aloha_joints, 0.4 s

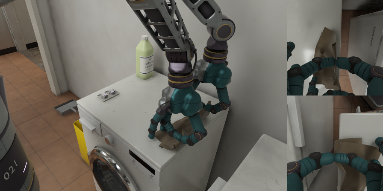R joints -30 75 2 75 -42 51 -72, 689 193 906, 9 -19 -98, -70 68 -20, 0, tips 0 -16 207, 37 124 232, 0 8 209, -37 125 232. L joints 6 57 -9 75 -17 46 135, 806 343 946, 1 0 -100, 71 -71 0, 0, tips 0 16 207, 37 -125 232, 0 -11 211, -37 -124 232. Torso joints 236. Camera 541 -377 1506, 0 83 -56, 100 0 0
[0.110, 0.989, -0.166, 1.301, -0.294, 0.798, 2.355, 0.00, 0.000, 0.016, 0.207, 0.037, -0.125, 0.232, 0.000, -0.011, 0.211, -0.037, -0.124, 0.232, -0.528, 1.304, 0.035, 1.315, -0.730, 0.886, -1.262, 0.00, 0.000, -0.016, 0.207, 0.037, 0.124, 0.232, 0.000, 0.008, 0.209, -0.037, 0.125, 0.232, 0.236]

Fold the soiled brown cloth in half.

[0.110, 0.988, -0.166, 1.301, -0.294, 0.798, 2.355, 0.00, 0.000, 0.012, 0.205, 0.037, -0.124, 0.232, 0.000, -0.003, 0.207, -0.037, -0.124, 0.233, -0.494, 1.308, 0.050, 1.302, -0.720, 0.880, -1.294, 0.00, 0.000, -0.012, 0.205, 0.037, 0.124, 0.232, 0.000, 0.003, 0.207, -0.037, 0.125, 0.232, 0.236]
